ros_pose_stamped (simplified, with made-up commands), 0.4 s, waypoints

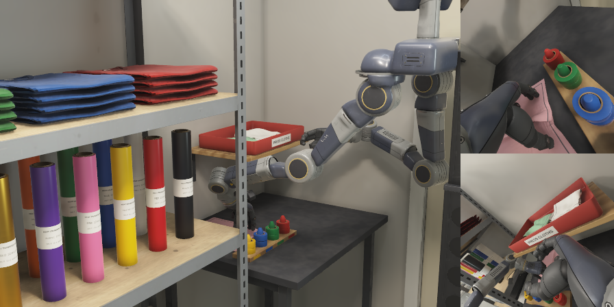R 447 -86 1075, 0 99 -17, 100 0 -1, 52, tips 15 13 124, 23 80 125, 6 80 125, -10 41 66, -21 40 59. L 572 161 792, 3 -1 -100, -4 100 -2, 85, tips 15 2 125, 23 -96 126, 6 -100 126, -10 -40 66, -22 -39 59. Base. Camera -527 1656 1490, 59 -77 -22, -79 -61 -2
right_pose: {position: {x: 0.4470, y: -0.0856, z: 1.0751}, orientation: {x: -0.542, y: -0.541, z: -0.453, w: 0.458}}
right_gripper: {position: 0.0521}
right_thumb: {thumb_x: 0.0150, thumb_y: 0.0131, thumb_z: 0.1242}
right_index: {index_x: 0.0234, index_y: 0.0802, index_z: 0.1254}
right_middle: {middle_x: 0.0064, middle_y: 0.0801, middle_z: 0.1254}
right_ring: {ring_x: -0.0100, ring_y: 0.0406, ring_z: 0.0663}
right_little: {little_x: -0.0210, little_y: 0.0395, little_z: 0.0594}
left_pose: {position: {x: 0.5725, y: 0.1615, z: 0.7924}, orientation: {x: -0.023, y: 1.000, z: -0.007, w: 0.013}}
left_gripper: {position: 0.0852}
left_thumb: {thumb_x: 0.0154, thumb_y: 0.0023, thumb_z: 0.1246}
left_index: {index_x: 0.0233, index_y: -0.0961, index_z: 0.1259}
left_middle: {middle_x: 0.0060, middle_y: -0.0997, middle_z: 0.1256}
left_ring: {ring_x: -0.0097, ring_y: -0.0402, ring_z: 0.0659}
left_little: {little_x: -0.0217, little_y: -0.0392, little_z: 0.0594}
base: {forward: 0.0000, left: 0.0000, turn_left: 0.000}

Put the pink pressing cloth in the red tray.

right_pose: {position: {x: 0.4471, y: -0.0857, z: 1.0751}, orientation: {x: -0.542, y: -0.540, z: -0.452, w: 0.458}}
right_thumb: {thumb_x: 0.0152, thumb_y: 0.0130, thumb_z: 0.1240}
right_middle: {middle_x: 0.0063, middle_y: 0.0802, middle_z: 0.1254}
right_ring: {ring_x: -0.0100, ring_y: 0.0406, ring_z: 0.0662}
right_little: {little_x: -0.0207, little_y: 0.0395, little_z: 0.0596}
left_pose: {position: {x: 0.5756, y: 0.1616, z: 0.7848}, orientation: {x: -0.023, y: 1.000, z: -0.009, w: 0.019}}
left_gripper: {position: 0.0467}
left_thumb: {thumb_x: 0.0150, thumb_y: -0.0197, thumb_z: 0.1244}
left_index: {index_x: 0.0233, index_y: -0.0774, index_z: 0.1255}
left_middle: {middle_x: 0.0060, middle_y: -0.0809, middle_z: 0.1256}
left_ring: {ring_x: -0.0098, ring_y: -0.0403, ring_z: 0.0652}
left_little: {little_x: -0.0215, little_y: -0.0392, little_z: 0.0595}
base: {forward: 0.0002, left: 0.0000, turn_left: 0.000}
